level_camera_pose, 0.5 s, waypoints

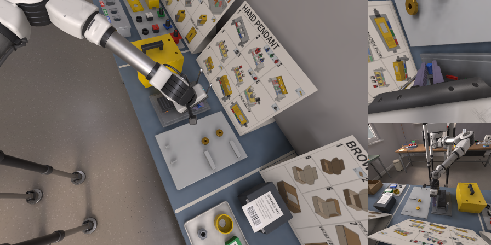R 145 602 346, 51 83 25, -74 56 -36, 14. Base. Camera 652, 13 91 40, 99 -14 0
R536651336551583525426556464014 B500500500

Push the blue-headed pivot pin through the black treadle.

R536651337551583525426556464025
